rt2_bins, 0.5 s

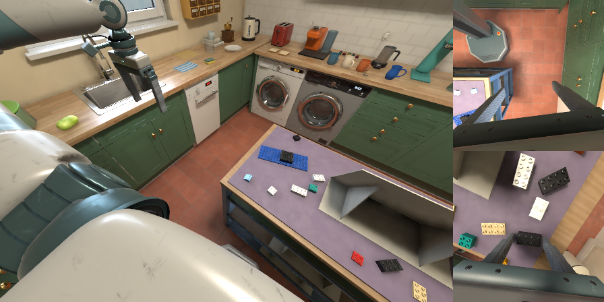R 390 -735 893, 0 0 -100, 18 -98 0, 78. L 400 542 1205, 0 0 -100, 0 100 0, 128. Base. Camera 119 38 1530, 54 32 -77, 51 -86 0

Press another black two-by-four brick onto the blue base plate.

0 129 128 127 128 128 128 179 128 128 128 128 128 128 0 128 128 128
